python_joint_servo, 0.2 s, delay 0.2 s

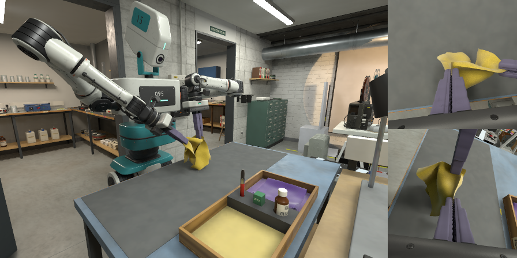R joints 135 41 -145 142 -165 2 66, 322 -4 151, 15 77 -62, 97 0 23, 2. L joints 97 32 -80 133 95 -98 -80, 320 95 153, 15 0 -99, -1 -100 0, 2. Torso joints 370. Base. Camera 892 -532 364, -68 70 -20, 72 70 -1
right.servo_j([2.365, 0.709, -2.538, 2.474, -2.879, 0.042, 1.151])
right.gripper.move(0.002)
left.servo_j([1.699, 0.567, -1.398, 2.313, 1.662, -1.705, -1.397])
left.gripper.move(0.002)
torso.move(0.370)
base.move(0.000, 0.000, 0.000)

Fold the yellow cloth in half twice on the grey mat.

right.servo_j([2.154, 0.943, -2.531, 2.438, -2.883, 0.040, 0.762])
right.gripper.move(0.004)
left.servo_j([1.655, 0.499, -1.458, 2.197, 1.602, -1.670, -1.446])
left.gripper.move(0.003)
torso.move(0.368)
